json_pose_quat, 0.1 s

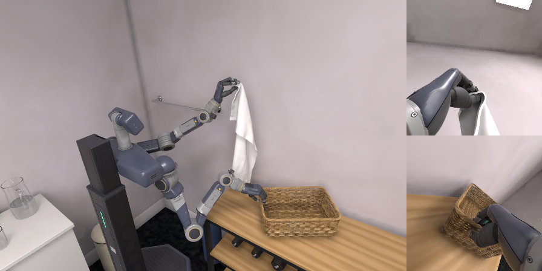R 413 -537 106, 20 -27 -94, 55 -76 34, 2, tips 16 40 122, 21 57 124, 4 58 124, -13 58 123, -27 62 109. L 509 -358 692, 67 -70 26, 17 -19 -97, 0, tips 14 -39 125, 21 -51 126, 3 -50 125, -12 -47 122, -28 -49 110. Camera -544 -1021 999, 68 60 -42, 63 -78 -8
{"right": {"position": [0.413, -0.537, 0.106], "rotation": [0.163, 0.937, 0.304, 0.055], "gripper": 0.002, "thumb": [0.016, 0.040, 0.122], "index": [0.021, 0.057, 0.124], "middle": [0.004, 0.058, 0.124], "ring": [-0.013, 0.058, 0.123], "little": [-0.027, 0.062, 0.109]}, "left": {"position": [0.509, -0.358, 0.692], "rotation": [0.293, -0.229, 0.564, -0.737], "gripper": 0.000, "thumb": [0.014, -0.039, 0.125], "index": [0.021, -0.051, 0.126], "middle": [0.003, -0.050, 0.125], "ring": [-0.012, -0.047, 0.122], "little": [-0.028, -0.049, 0.110]}}

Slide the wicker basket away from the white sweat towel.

{"right": {"position": [0.413, -0.543, 0.105], "rotation": [0.165, 0.938, 0.301, 0.054], "gripper": 0.000, "thumb": [0.015, 0.060, 0.113], "index": [0.020, 0.042, 0.117], "middle": [0.004, 0.052, 0.121], "ring": [-0.013, 0.054, 0.121]}, "left": {"position": [0.509, -0.357, 0.691], "rotation": [0.296, -0.236, 0.572, -0.727], "thumb": [0.019, -0.073, 0.108], "index": [0.019, -0.031, 0.117], "middle": [0.005, -0.041, 0.120], "little": [-0.027, -0.050, 0.110]}}
